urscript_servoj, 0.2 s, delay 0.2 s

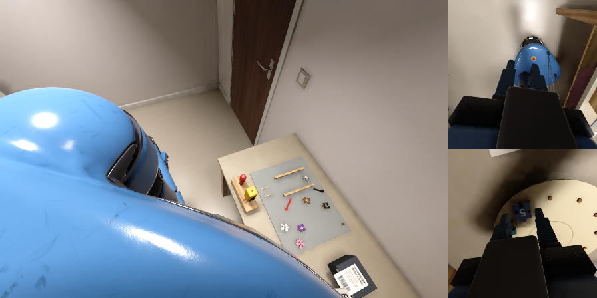R joints 93 31 48 0 -79 127, 57 -739 73, 0 0 -100, 64 77 0, 41. L joints 61 -8 122 0 -113 -22, 219 471 188, 0 0 -100, 64 -77 0, 26. Torso joints 820. Base. Camera 89 35 930, 45 27 -85, 52 -86 0
servoj([1.6166, 0.5428, 0.8389, 0.0019, -1.3836, 2.2128]) # right
rq_move(143) # right
servoj([1.0728, -0.1449, 2.1222, 0.0007, -1.9768, -0.3764]) # left
rq_move(185) # left
set_torso([0.820])
set_base([0.000, 0.000, 0.0000])

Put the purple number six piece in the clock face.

servoj([1.6126, 0.4827, 1.2200, 0.0018, -1.7017, 2.2001]) # right
set_base([0.000, 0.000, 0.0001])
